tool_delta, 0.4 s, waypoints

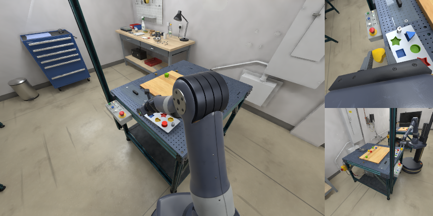R -131 544 568, -51 68 52, 72 0 70, 36. Base. Head 0 43. Camera 691, 0 68 73, 100 0 0

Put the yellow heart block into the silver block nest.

R500500500500500500464 B533420562
